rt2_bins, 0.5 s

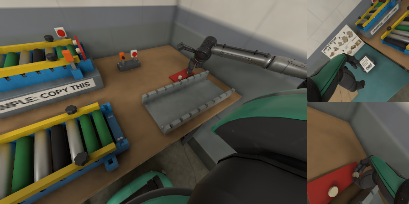R 485 -546 876, 3 -4 -100, 64 -77 4, 13, tips 15 34 125, 23 63 125, 6 61 125, -10 43 56, -22 42 51. L 274 559 1063, 1 0 -100, -98 19 -1, 46, tips 15 -16 124, 24 -78 126, 7 -77 125, -10 -40 66, -22 -39 59. Base. Head -32 42. Camera 145 -44 1245, 50 -39 -77, -52 -85 9

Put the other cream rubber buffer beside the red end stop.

0 128 128 128 128 128 128 212 127 116 131 129 134 129 128 135 131 128 128 128 128 128 128 128 128 128 128 128 128 133 128 128 128 128 128 128 128 128 128 128 128 128 128 128 128 128 128 128 128 128
